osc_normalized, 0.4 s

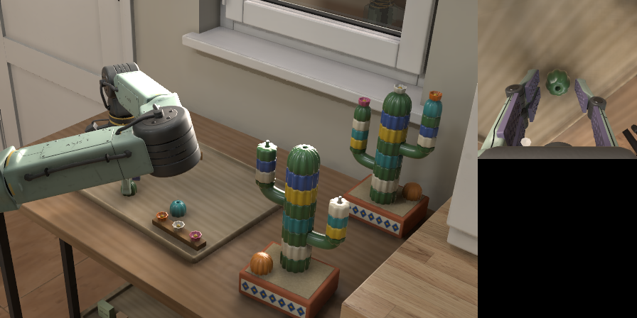R 639 54 41, 0 0 -100, -78 -63 0, 49. Base. Camera -208 -955 860, 67 54 -50, 64 -77 3

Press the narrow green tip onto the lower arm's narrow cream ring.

[0.002, 0.000, -0.062, 0.000, 0.002, 0.014, 0.62, 0.000, 0.000, 0.000]
